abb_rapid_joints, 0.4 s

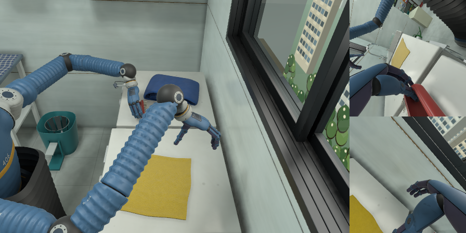R joints 109 25 -71 81 -115 92 -128, 883 -66 278, 0 0 -100, 100 0 0, 116, tips 15 -27 139, 23 111 142, 6 111 142, -11 111 137. L joints 75 77 -56 116 113 -62 -63, 643 384 52, 34 -6 -94, 0 100 -7, 14, tips 15 -28 145, 23 -58 142, 6 -55 141, -11 -61 137. Torso joints 225. Camera 749 -802 996, 6 78 -63, 100 -4 4
T_ROB_R: MoveAbsJ [108.8,25.4,-71.3,81.4,-115.3,91.9,-128.4], vmax, fine, tool0;
T_ROB_R: g_MoveTo 116.2;
T_ROB_R: Set_thumb [15.0,-27.0,138.7];
T_ROB_R: Set_index [23.1,110.7,142.2];
T_ROB_R: Set_middle [6.1,110.9,142.1];
T_ROB_R: Set_ring [-10.6,111.5,137.5];
T_ROB_L: MoveAbsJ [74.5,77.5,-56.4,116.1,113.1,-62.2,-62.6], vmax, fine, tool0;
T_ROB_L: g_MoveTo 13.7;
T_ROB_L: Set_thumb [15.4,-28.1,144.8];
T_ROB_L: Set_index [23.0,-58.4,142.1];
T_ROB_L: Set_middle [6.2,-55.1,140.7];
T_ROB_L: Set_ring [-10.6,-60.9,137.3];
Set_torso [225.1];

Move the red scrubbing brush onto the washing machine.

T_ROB_L: MoveAbsJ [77.1,72.1,-56.4,107.8,120.6,-75.5,-54.1], vmax, fine, tool0;
T_ROB_L: g_MoveTo 0.6;
T_ROB_L: Set_thumb [15.9,-45.2,143.4];
T_ROB_L: Set_index [20.9,-45.3,137.6];
T_ROB_L: Set_middle [6.1,-54.1,140.6];
T_ROB_L: Set_ring [-10.4,-57.7,136.2];
